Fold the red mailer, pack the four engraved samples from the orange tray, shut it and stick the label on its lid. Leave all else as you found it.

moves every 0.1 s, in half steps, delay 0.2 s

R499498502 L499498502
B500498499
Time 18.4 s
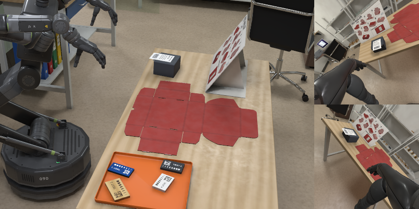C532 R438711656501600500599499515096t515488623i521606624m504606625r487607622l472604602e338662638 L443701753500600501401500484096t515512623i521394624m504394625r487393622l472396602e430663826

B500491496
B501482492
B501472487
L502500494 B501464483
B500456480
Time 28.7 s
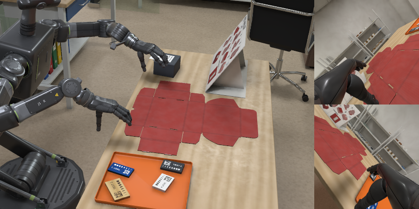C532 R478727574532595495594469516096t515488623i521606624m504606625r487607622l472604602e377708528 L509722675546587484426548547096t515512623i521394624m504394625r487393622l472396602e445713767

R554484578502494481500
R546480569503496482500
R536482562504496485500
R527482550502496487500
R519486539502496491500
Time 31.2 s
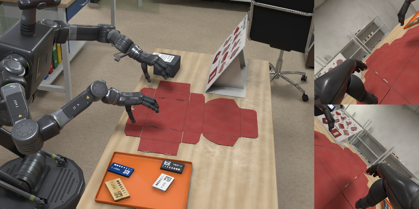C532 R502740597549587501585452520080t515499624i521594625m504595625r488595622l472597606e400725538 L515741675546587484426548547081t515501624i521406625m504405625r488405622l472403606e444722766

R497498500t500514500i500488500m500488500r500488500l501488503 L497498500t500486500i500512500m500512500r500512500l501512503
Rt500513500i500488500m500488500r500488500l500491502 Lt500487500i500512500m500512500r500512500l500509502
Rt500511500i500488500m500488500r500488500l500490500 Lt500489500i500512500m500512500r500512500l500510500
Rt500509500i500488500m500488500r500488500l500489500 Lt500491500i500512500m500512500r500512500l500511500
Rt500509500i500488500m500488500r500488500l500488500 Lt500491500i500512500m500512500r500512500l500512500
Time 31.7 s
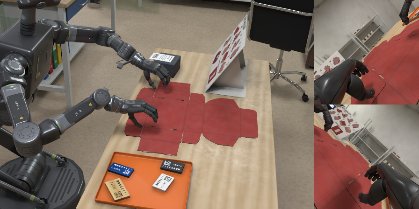C532 R503743596549587501585451520040t515519624i521574626m504574625r488575622l473582609e400726538 L516745674546587484426548547040t515481624i521426626m504425625r488425622l473418609e444724765

Rt500509500i500489500m500488500r500488500l500488500 Lt500491500i500511500m500512500r500512500l500512500
Rt500509500i500494500m500495500r500495500l500489500 Lt500491500i500506500m500505500r500505500l500511500
Rt500503500i500496500m500495500r500496500l500493500 Lt500495500i500504500m500505500r500505500l500507500
Rt500504500r500498500l500495500 Lt500493498i500506498m500503499r500502500l500506500
Rt500499500m500499500l500497500 Lt502481493i499512496m500507497
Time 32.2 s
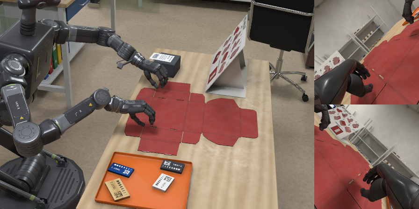C532 R503743596549587501585451520017t515530624i521562626m504563625r488563622l473566609e400726538 L516745674546587484426548547017t515470624i521438626m504437625r488437622l473434609e444724765

Rt500507498i500495499m500498499 Lt500498500i500500501m500501500
R497508500t500503500i500499500m500499500 L499508502t500496499i500501500m500501500
R498522499t500508498i500496499m500497499 L497522500t499511504i501494502m500497502
R498532499t501513496i500494498m500496499 L497532500t499505502
R499532502t500499501i500502500m500501500 L496530502
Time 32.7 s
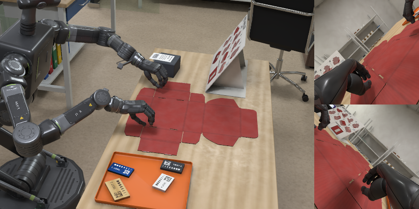C532 R503746596549587501585452520007t515536623i521557625m504559625r488561622l473563609e400727538 L516748674546587484426548547008t515465623i521442625m504440625r488439622l472437609e443725765

R496528502 L493524502
R493520502 L493516502
R482508507 L484512505
R466504512t500497500 L473508510
R450502517500502500500t500495501 L456504515t502506502
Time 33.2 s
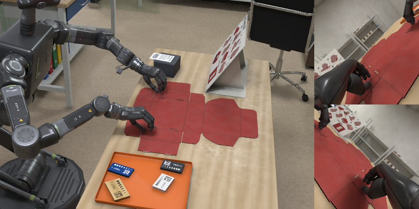C532 R501751597550587501585451520007t515538624i521560625m504560625r488561622l473563609e398730539 L515752675547587484426549547007t514462623i521440625m504439626r488439622l472437609e441728766

R440502520t501493501 L446500519500502500500t502509503
R435500524500502500500 L439502522t502510503e473494537
R433502523499502502500t501492502 L438502526502502501500t501510502
R432502521499504502500 L438504526502502501500t501510502
R432504521t501492502 L440506527502504501500t500511502
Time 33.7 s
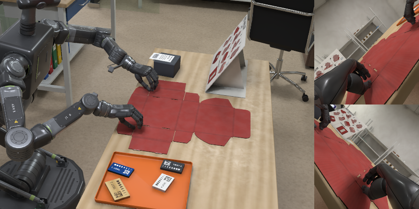C532 R486751602550587500585451519008t515537623i521560625m504560625r488561622l473563609e391731536 L501752680547587483427549548008t516462623i521440625m504439626r488439622l472437609e436728773

R448504516t501491502 L454506521t500512502
R473504510 L474506511
Rt501490502 Lt500513503
Lt500513503
Rt501489503
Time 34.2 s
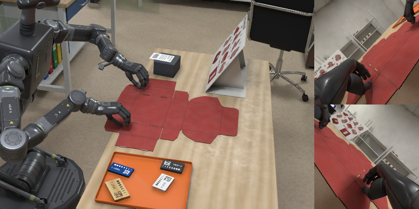C532 R478751604550586499585451518009t515536623i521560625m504560625r488561622l473563609e388731535 L494751683547586482428549550009t515464624i521440625m504439626r488439622l472437609e430727778

R502492501t501484502i500505500m500505500r500505500l500504500e507492498 L498496499500498503500t500519502i500495500m500496500r500496500l500496500
R509458502502502501500t501476502i500510500m500510500r500510500l500509500e521480498 L500456490501496506500t500526502i500490500m500490500r500490500l500491500
R525430496506504499500t501469500i500515500m500515500r500513500l500512500 L494426468499488512500t500533500i500485500m500485500r500490500l500488500
R553434482516510495500t500477498i500517500m500516500r500515500l500515500 L475430434496476522500t501527498i500483500m500485500r500488500l500485500
R575464466526516495500t499489499i500518500m500518500r500518500l500519500 L452464404493462532500t500509499i500484500m500484500r500484500l500483500e602502366
R588488458535518493500t499493500i500518500m500518500r500519500l501516499 L442486387494456538500t499498500
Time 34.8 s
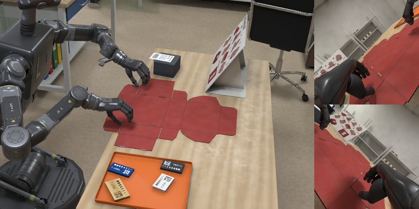C532 R482742604550586500585450515046t516510625i521572625m504572625r488572622l472573609e392728536 L494743679543589484423545545048t515491625i521428626m504428626r488430622l472427609e439725771

R591496458536520492500t499491500i500517500m500518500r500518500l501513497 L447502391495458534500t499493501r500491500
R592502456534520491500t500487499i500518499m500518500r500519499l501510496 L454538414495466524500t500495500
R595500456534520491500t500489499m500513500l500508496 L468562446496476512500
R597498457534520491500l499508496e538528533 L481548478e498526466
R597494460534522491500r500503500l499506497e547524537 L492518494e500506490
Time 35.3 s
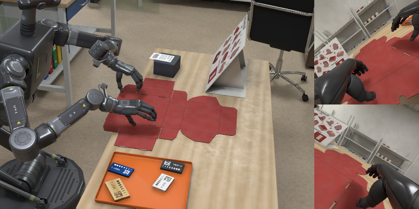C532 R504740594556581516583446487092t515493624i521601625m504600626r487601622l473596606e398734541 L481745655523597490404524515063t515492625i521415626m504415626r487415622l472412609e454731737

R595492459534522491500 L497500500498500499500
R594494458534522491500
R593494455534520491500
R593492455534520491500
R595492456534522491500
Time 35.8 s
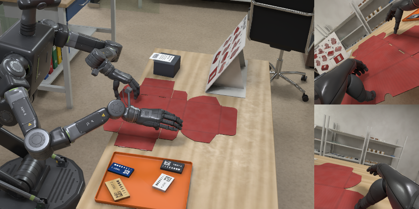C532 R529739584565571528575449457096t515489623i521604624m504605625r487606621l472603603e410740551 L479750653523597490404524512062t515492624i521415626m504415626r487415622l472412609e454732736

R583496465530520493500
R552496481518512496500
hold
hold
hold
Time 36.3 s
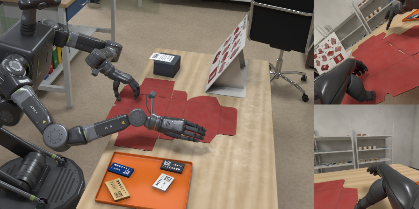C532 R548738575572560535565458437096t515489623i521604624m504605625r487606622l472603603e421740561 L480750653522597490404524512062t515492624i521415626m504415626r487415622l472412609e454732736

R499498502
hold
L499500502
L497506500498498496500
R498502503501500498500 L494510501499498492500
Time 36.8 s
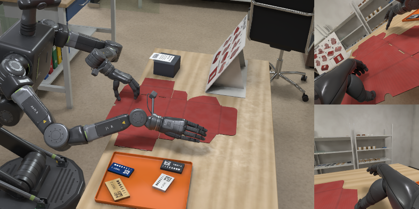C532 R547738575572560534565458437096t515489623i521604624m504605625r487606621l472603603e421740561 L479750653523597490404524512062t515492624i521415626m504415626r487415622l472412609e454732736

R496518505506502499500 L493512500497500490500
R498534506510502500500e496514509 L494510501498500489500
R500540510514502501500 L496512502498500489500
R505532514517502500500 L497510500498500489500
R510528520520504500500 L497508500
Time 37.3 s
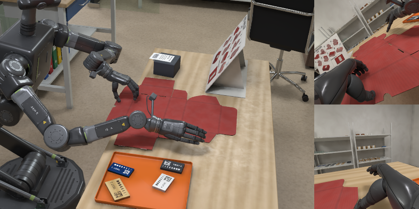C532 R547743576573558536564461434096t515489623i521604624m504605625r487606622l472603603e420742563 L479752653529595488405531511061t514491624i521415626m504415626r487415622l472412609e453733737

R517516528520502500500
R520508537518498499500
R520498540517496498500 Lt502502500
R519492542518496496500
R515488536517498498500 L500502500500500503500
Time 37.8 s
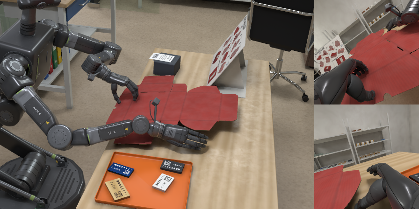C532 R551748582573551545564472429096t515489623i521604624m504605625r487606622l472603603e424745570 L479752653533594488407534511061t514491624i521415626m504415626r487415622l472412609e453734737

R508490523511498498500 L504502501504500515500
R500492510506500499500 L507502500505498526500
R495488504509502502500 L507502500506498532500
R488478506515502504500 L506504499506500532500
R476462509523500502500 L507506500508500533500e510488487
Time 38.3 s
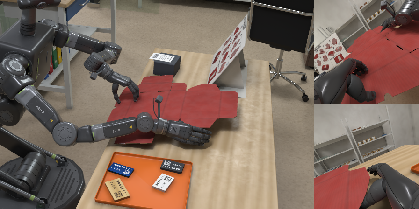C532 R554746588573545551565478427096t515489623i521604624m504605625r487606621l472603603e426745573 L479753653521597490403522511063t515492624i521415625m504415625r487415622l472412609e454733735

R464452511527498500500t501499500 L506508499507500535500
R455448514524492501500e476502465 L504508501507500538500
R454446518517484500500 L502512501507500535500t499499500
R454450525507476500500t503497499 L499516502505500524500i500499500
R453454533500470500500t504496499 Lm500498501
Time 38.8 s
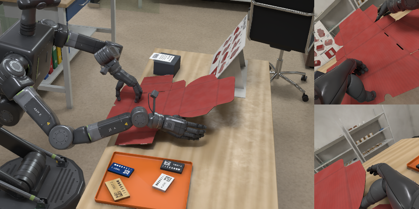C532 R546737591571536561567493426096t513491624i521604624m504605625r487606622l472603603e421746567 L480751652496600495401496511062t516493624i521416625m504416625r487415622l472412609e456729731

R449460542493464500500t504492498 L495522504i500497501
R447468545487462500500t504488497 Li500496501m501496501
R447478545485464504500t504487496
R448488543482466507500t505488496 Li501496501
R446500539481470508500t505490497 Lm501496502
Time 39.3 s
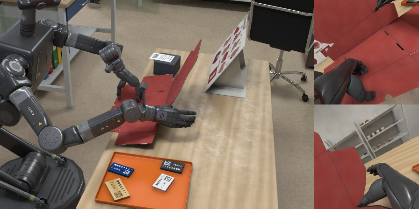C532 R534728598552538576584491447096t513493624i521604624m504605625r487606622l472603603e416739555 L480751652491600496401492511061t515492624i520416625m503416625r487415622l472412609e456729731

R441510533483476510500 Li500495500
R435520524487486508500 Li500494500m500494502
R439524515492494504500t501495498e460502470 Li500494500m500493502
R461518506494498501500t499496499 L498512503501500506500i500495500
Rt498498499 Lm500492502
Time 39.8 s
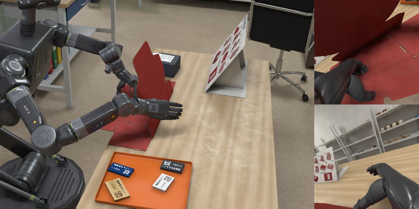C532 R519730606534551579593491465096t519486623i521604624m504605625r487606622l472603603e410737549 L480752652490599496401490511061t515492624i521415626m504417625r487415622l472412609e456730730

Rt496499499 Lm500492502
Rt495500500
hold
R502498501t496507502i500497501m500499500r500498500l500499501 Lm500491502
R522492494502502501500t497511502i500492501m500495500r500495500l500496502
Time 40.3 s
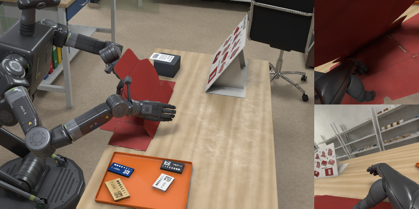C532 R516732606534552578593491466096t518486622i521604624m504605625r487606622l472603603e408736547 L480751652490599497401490511062t515492624i521414626m504416625r487415622l472412609e456730730

R546482485504504501500t498510502r500495500l500497502 Li500497499m500490502
R566476479504506501500t499507500i500495500m500495500r500495500 Li500498499
R569476474503508502500t500504500i500496500m500495500r500495500
R567486470499512504500t500503500i500496500m500495500r500495500l500497502 Li500502500m500489502
R562502464494514508500t500504500i500496500m500495500r500495500l500496502 Li500503500m500488502
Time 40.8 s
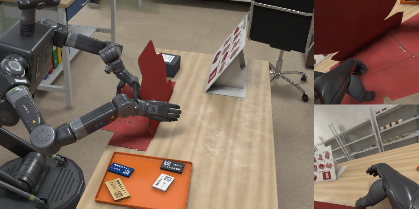C532 R527729602536551578592493462082t515499625i521595626m504598625r487599621l472600605e416734552 L480752652489599497401490511063t515492624i521412625m504417625r487415622l472412609e456730730

R551512455489512514500t500504500i500496500m500495500r500495500
R539514447487512520500i500496500m500495500r500495500l500498501 Lm500487502
R518514436481510528500t500504500i500496500m500495500r500495500l500496502
R495518434478506536500t500504500i500496500m500495500r500495500
R472524434479504539500i500496500m500495500r500495500l500496502 Lm500486502
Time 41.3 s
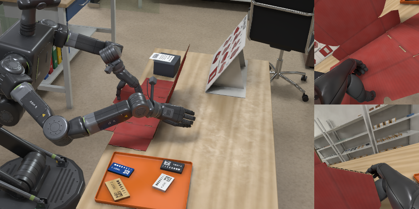C532 R539731592536560572589501455071t515504625i521589626m504591625r488592621l472596607e425726557 L480752652489599497401490511062t515492624i521414625m504417625r487415622l472412609e456729730

R457536443481504538500t500503500i500496500m500495500r500495500l501496501
R449552457481504536500t500503500i500496500m500495500r500495500l501496501
R448560469482504531500t500503500i500495500m500495500r500495500l500495500e483494480 Lm500486503
R462546481489504522500t500503500i500495500m500495500r500495500l499499500 Lm500485503
R482518494496502509500t500504500i500495500m500495500r500495500l499501499
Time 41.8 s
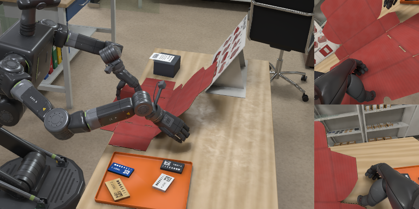C532 R528743577514580558583522449058t515509625i521583626m504583625r488583621l474585610e424721554 L480751652489599497401490511062t515492624i521414625m504416625r487415622l472412609e456729730

Ri500495500m500495500r500495500l499503498
R500498503t500504500i500495500m500495500r500495500l499503498
Rt500504500i500495500m500495500r500495500l499503498 Lm500484502
Rt500504500i500494500m500495500r500495500l499508498
Rt500505500i500495500m500495500r500495500
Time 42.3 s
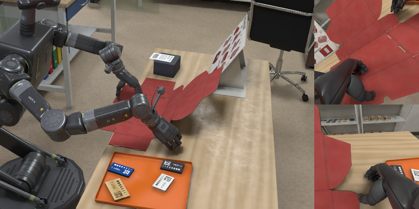C532 R526746575512582556582524448047t515513625i521576626m504576625r488577621l473583611e423720553 L480751652490599497401490511062t515492624i521414625m504416625r487415622l472412609e456729730

R502498504t500505500i500494500m500495500r500495500
Rt500505500i500494500m500495500r500495500 Lm501483501
Rt500505500i500494500m500495500r500495500
Rt500500499i500494500m500495500r500495500
Rt500499500i500494500m500495500r500495500 Lm500483501
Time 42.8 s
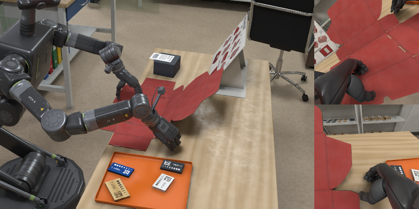C532 R526746576512582556582524448033t515520625i521567626m504568625r488569621l472590609e424720553 L480751652490599497401490511062t515492624i521414625m504416625r487415622l472412609e456729730

Rt500498500i500494500m500495500r500495500 Lm500482501
Ri500494500m500495500r500495500
Rm500495500r500495500 L502514504
Rt500502500i500498500m500497500r500495500
Rt501514498i500494498m500497499
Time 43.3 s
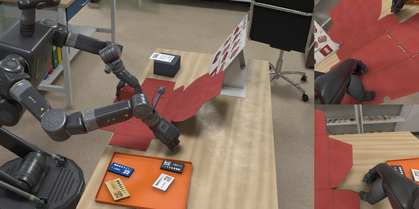C532 R526746576512582556582524448024t515519625i521557626m504560626r488561622l472590609e424720553 L480751652489599497401490511062t515492624i521414625m504415625r487415622l472412609e456729730

Rt500503500i500499500m500498500r500499500l500499500
Rt500502500m500498500r500499500l500495500
Rt501512497i500495498m500496499l500490500
Rt503529490i499486493m500492496l500487500
Rt500503500i500502500m499500500l500498500 Lm500485502
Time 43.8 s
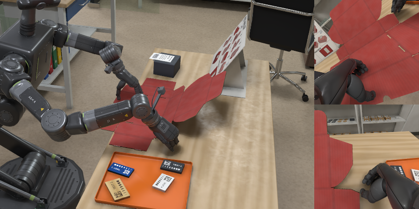C532 R526746576512582556582524448016t515525624i521555626m504557625r488558622l472587609e424720553 L480751652490599497401490511063t515492624i521414625m504413625r487415622l472412609e456729730

Rt499496503m500503501l500497500
Rt499494503l500495500
Rt499500502l500495500
Rt500504500l500495500
R499498504t500504499i500498500m500499500l501494500 Lm500486502
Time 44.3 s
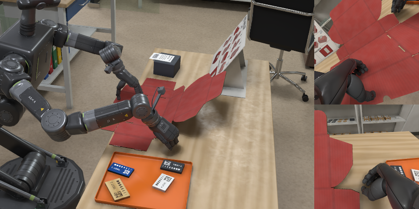C532 R526746576512582556582524448008t515533624i521556625m504556625r488557622l472576609e424720553 L480751652490599497401490511063t515492624i521414625m504413625r487415622l472412609e456729730

R500506523500502500500t502518493i500491496m500495498l501488500
R499512542500506500500t500501500i500499500m499500500l500497500
R482504551500508500500t501509497i500496498m500498499l500495500
R460488547t502516493i499491496m500497498l500493500
R443472543t503517492i499489495m501495498
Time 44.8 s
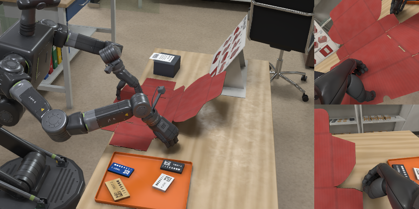C532 R526747581513582556580524446000t515542622i521554624m504554624r488557622l472567609e423722553 L480751652490599497401490511063t515492624i521414625m504414625r487415622l472412609e456729730

R440466547499500502500t502509496i499489496m500497499 Lm501486502
R451466559t500485506i500501501m500503502
R468466566t501483506
R487472575t501482506i500501500 Lm501487502
R500478577t501487503
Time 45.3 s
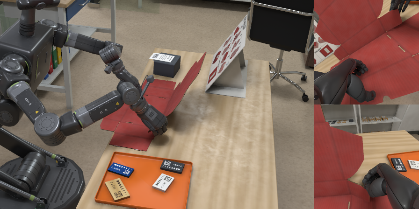C532 R514739592515582555579524444000t514541623i521556626m504555625r488557622l472559609e419722549 L480751652490599497401490511063t515492624i521414625m504414625r487415622l472412609e456729730

R513490580e537492535 Lm500487502
R522502574
R533518567t500504499
R539532554t500507499 Lm500489501
R528528533t500508499 Lm500490501
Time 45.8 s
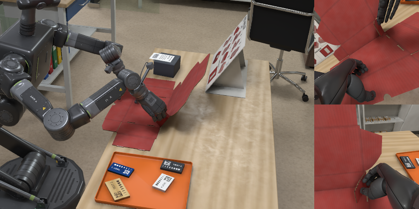C532 R516737609514582555579524444012t515529626i521557625m504556625r488557622l472559609e428721558 L480751652490599497401490511064t515492624i521414625m504412626r487415622l472412609e456729730

R512512514t500505499
Lm500491502
hold
hold
Lm500492502
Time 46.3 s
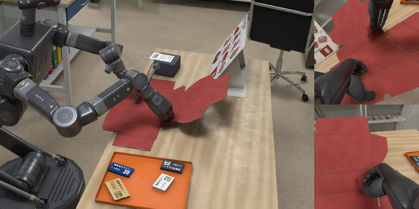C532 R521741614514582555579524444004t515537625i521556625m504556625r488557622l472559609e430722562 L480751652490599497401490511064t515492624i521414625m504412625r487415622l472412609e456729730

Ri499500501 Lm500493502
R494484498 L491500506499502502500t500494500i500506501m500502501r500505500l500505500e500492510
R483454492 L476470509498502493500t500489500i500512500m500510500r500510500l500510500e505476516
R465432484 L465454517494504478500t500488500i500513500m500512499r500512500l500511500
R441440469500498500500 L460462520488508459500t500491500i500505500m500512499r500505500l500509500
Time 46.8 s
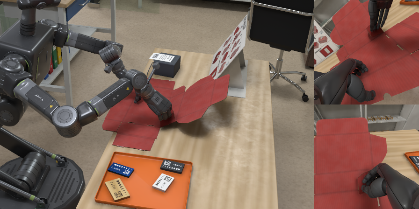C532 R520738614514582555579524444003t515538624i520556626m504556625r488557622l472559609e430721561 L479750653492600497401492512055t515487624i521420625m504414626r487419622l472417610e456727732

R425460457i501500500 L462488524485510446500t500497500i500504500r500505500l500504500
R421474446 L465502524481512441500t500498500m500505500l500502500
R419480442500498500500i501500499 L469506525483512440500t500498500m500501500
R416484442 L471508526483510440500t501485497i500508499m500504499e466528562
R416484442500496503500 L470508527483510440500t500498500i500501500m500501500e462530561
